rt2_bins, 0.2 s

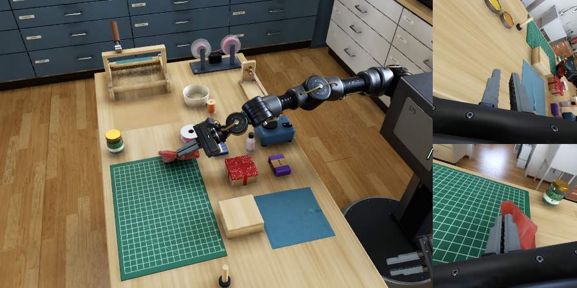R 936 -143 902, 93 3 -36, 20 -87 45, 2. L 511 423 929, 86 -27 -43, 4 -81 59, 16. Camera 1067 797 1816, -19 -71 -68, -97 26 0

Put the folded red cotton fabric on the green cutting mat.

0 126 141 115 150 133 128 248 128 128 128 128 128 128 219
